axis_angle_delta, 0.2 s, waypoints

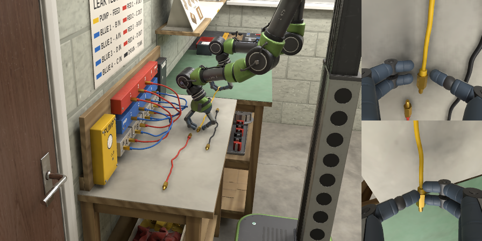R 401 -286 922, 25 -12 -96, 96 -6 26, 4, tips 0 -11 126, 12 10 131, -12 10 131. L 435 73 861, 5 -1 -100, -100 4 -6, 23, tips 0 20 129, 12 -20 131, -12 -20 131. Base. Camera 192 1701 1614, 18 -90 -40, -98 -20 2

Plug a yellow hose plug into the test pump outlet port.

right position: -0.2 0.1 0.1; rotation: 0.79 -0.09 0.61 0.4; gripper: 0.0; thumb: 0.0 0.9 -0.5; index: 0.0 -1.0 -0.7; middle: 0.0 -1.0 -0.6
left position: -0.1 0.1 -0.7; rotation: -0.07 -1.00 0.02 0.3; gripper: 2.3; thumb: 0.0 0.1 0.1; index: 0.0 0.0 0.0; middle: 0.0 0.0 0.0
base: 0.1 0.0 0.0
